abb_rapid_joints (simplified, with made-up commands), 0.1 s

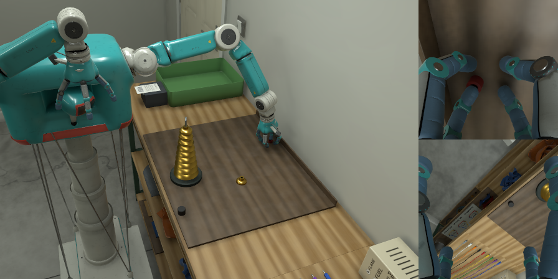R joints 112 16 -50 74 106 -115 0, 351 51 451, 0 0 -100, 0 100 0, 126, tips 0 -73 123, 72 0 123, 0 72 123, -72 0 123. L joints 33 107 -94 83 -68 30 -67, 182 763 30, 0 21 -98, 71 -69 -15, 36, tips 0 24 123, 24 0 123, 0 -25 123, -24 0 123. Torso joints 534. Base. Camera 1301 34 998, -74 30 -60, 35 94 3
T_ROB_R: MoveAbsJ [112.3,16.0,-50.0,74.4,105.8,-114.8,-0.1], v10, fine, tool0;
T_ROB_R: g_MoveTo 126.1;
T_ROB_R: Set_thumb [0.0,-72.6,123.2];
T_ROB_R: Set_index [72.4,0.0,123.3];
T_ROB_R: Set_middle [0.0,72.4,123.3];
T_ROB_R: Set_ring [-72.4,0.0,123.3];
T_ROB_L: MoveAbsJ [32.6,106.7,-94.2,83.3,-68.4,30.3,-66.6], v10, fine, tool0;
T_ROB_L: g_MoveTo 35.7;
T_ROB_L: Set_thumb [0.0,24.4,123.0];
T_ROB_L: Set_index [24.4,0.0,123.1];
T_ROB_L: Set_middle [0.0,-24.7,123.3];
T_ROB_L: Set_ring [-24.2,0.0,123.1];
Set_torso [534.0];
Set_base [0.0,0.0,0.0];

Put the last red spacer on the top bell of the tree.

T_ROB_R: Set_thumb [0.0,-72.5,123.2];
T_ROB_L: MoveAbsJ [32.5,107.7,-93.6,81.7,-62.2,32.7,-73.2], v80, fine, tool0;
T_ROB_L: g_MoveTo 35.5;
T_ROB_L: Set_thumb [0.0,24.8,122.7];
T_ROB_L: Set_index [25.3,0.0,123.1];
T_ROB_L: Set_middle [0.0,-24.4,123.3];
T_ROB_L: Set_ring [-24.5,0.0,123.2];
